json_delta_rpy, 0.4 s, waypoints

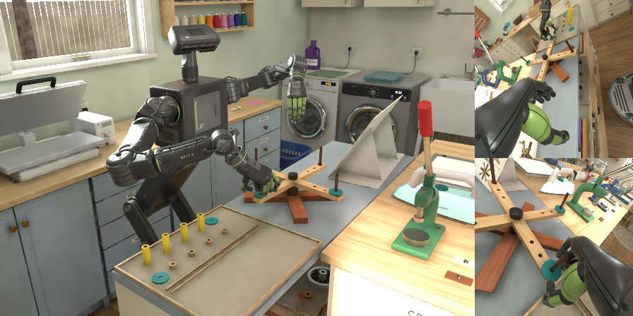R 474 -213 88, -10 22 -97, 91 42 0, 30, tips 15 16 107, 16 79 108, 6 43 74, -10 39 64, -21 38 58. L 317 290 205, -1 0 -100, -46 89 0, 72, tips 15 -3 124, 21 -90 125, 4 -90 126, -12 -91 121, -28 -93 108. Base. Camera 1088 -1209 663, -54 76 -36, 82 57 -2

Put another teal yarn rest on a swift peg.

{"right": {"position": {"x": -0.4, "y": 0.7, "z": 4.5}, "grip": 0.32, "thumb": {"thumb_x": -0.4, "thumb_y": -1.0, "thumb_z": -0.3}, "index": {"index_x": -0.3, "index_y": 0.1, "index_z": 0.0}, "middle": {"middle_x": 0.0, "middle_y": 0.1, "middle_z": 0.2}, "ring": {"ring_x": 0.0, "ring_y": 1.3, "ring_z": 1.7}, "little": {"little_x": -0.2, "little_y": 0.3, "little_z": 1.6}}, "left": {"thumb": {"thumb_x": 0.1, "thumb_y": 0.1, "thumb_z": 0.8}, "index": {"index_x": 0.1, "index_y": 0.1, "index_z": 0.5}, "middle": {"middle_x": 0.1, "middle_y": -0.1, "middle_z": -0.1}, "ring": {"ring_x": 0.1, "ring_y": 0.3, "ring_z": -0.2}, "little": {"little_x": 0.1, "little_y": -0.2, "little_z": 0.0}}}
